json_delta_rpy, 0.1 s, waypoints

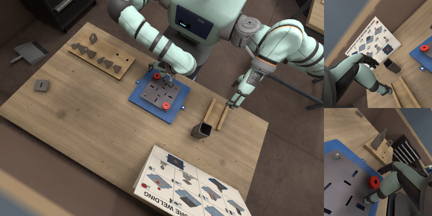R 428 -20 58, 0 0 -100, -12 -99 0, 78, tips 12 -4 105, 17 85 105, 4 88 105. L 449 276 242, 0 0 -100, -99 -13 0, 68, tips 13 1 104, 17 -79 105, 3 -80 105. Base. Camera 771 111 690, -32 -5 -95, -49 87 12

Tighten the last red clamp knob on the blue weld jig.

{"right": {"position": {"x": 1.5, "y": 0.2, "z": -1.4}, "rotation": {"roll": 0.1, "pitch": -0.1, "yaw": 0.1}, "grip": 0.62, "thumb": {"thumb_x": 0.1, "thumb_y": 14.9, "thumb_z": 0.4}, "index": {"index_x": 1.0, "index_y": -14.9, "index_z": 0.4}, "middle": {"middle_x": 0.0, "middle_y": -16.8, "middle_z": -0.1}}, "left": {"position": {"x": 0.4, "y": -0.1, "z": -0.3}, "rotation": {"roll": 0.2, "pitch": 0.1, "yaw": 0.5}, "thumb": {"thumb_x": 0.0, "thumb_y": -0.1, "thumb_z": 0.0}, "index": {"index_x": 0.0, "index_y": -0.2, "index_z": 0.0}, "middle": {"middle_x": 0.4, "middle_y": -0.6, "middle_z": 0.4}}, "base": {"forward": 0.0, "left": 0.3, "turn_left": 0.0}}
